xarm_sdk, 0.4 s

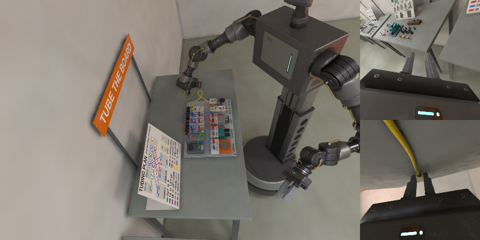R 300 -590 877, -62 -45 -64, 59 -81 0, 19. L 449 467 1086, 86 24 -45, -8 -81 -59, 28. Base. Camera 838 644 2083, -15 -62 -77, -88 43 -18
right.set_servo_cartesian([299.5, -590.4, 876.7, -179.9, 49.9, 36.1])
right.set_gripper_position(144)
left.set_servo_cartesian([448.9, 466.6, 1086.5, -127.4, -42.5, -47.2])
left.set_gripper_position(220)
base.move(0.0, 0.0, 0.0)

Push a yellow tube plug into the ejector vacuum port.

right.set_servo_cartesian([299.6, -590.3, 876.6, -180.0, 49.9, 36.1])
right.set_gripper_position(0)
left.set_servo_cartesian([449.0, 466.7, 1086.4, -127.5, -42.5, -47.2])
